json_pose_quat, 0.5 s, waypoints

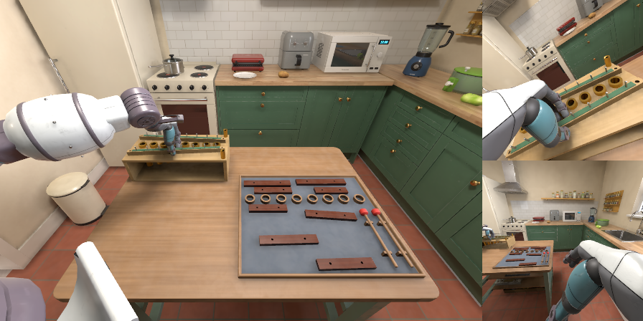R 401 -551 1152, -7 55 -83, 92 36 15, 119, tips 21 -13 152, 30 130 154, 6 130 155. L 520 666 942, 3 3 -100, -68 -73 -4, 20, tips 21 -38 153, 34 -78 154, 9 -79 154. Base. Head 40 38. Camera 212 56 1371, 60 51 -61, 65 -76 0
{"right": {"position": [0.401, -0.551, 1.152], "rotation": [0.190, -0.524, -0.801, -0.220], "gripper": 0.119, "thumb": [0.021, -0.013, 0.152], "index": [0.030, 0.130, 0.154], "middle": [0.006, 0.130, 0.155]}, "left": {"position": [0.520, 0.666, 0.942], "rotation": [0.020, -0.929, 0.369, -0.009], "gripper": 0.020, "thumb": [0.021, -0.038, 0.153], "index": [0.034, -0.078, 0.154], "middle": [0.009, -0.079, 0.154]}, "base": [0.000, 0.000, 0.000], "head": [0.705, 0.662]}

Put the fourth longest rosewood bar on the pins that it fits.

{"left": {"position": [0.536, 0.620, 1.009], "rotation": [0.016, -0.926, 0.376, -0.010], "index": [0.033, -0.078, 0.154]}}
